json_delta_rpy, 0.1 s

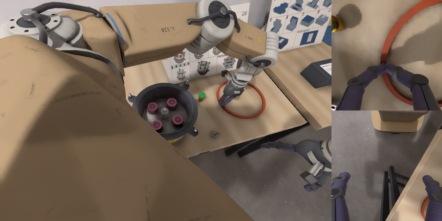R 398 -94 128, 0 0 -100, 0 100 0, 126, tips 0 -74 146, 0 74 147. L 494 196 22, 0 0 -100, 99 -14 0, 0, tips 0 4 144, 0 -5 145. Base. Head 55 60. Camera 58 55 588, 28 41 -87, 82 -57 0

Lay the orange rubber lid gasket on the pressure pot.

{"left": {"position": {"x": 0.2, "y": 0.1, "z": -0.3}, "thumb": {"thumb_x": 0.0, "thumb_y": 19.0, "thumb_z": 7.0}, "index": {"index_x": 0.0, "index_y": -24.0, "index_z": 11.0}}}
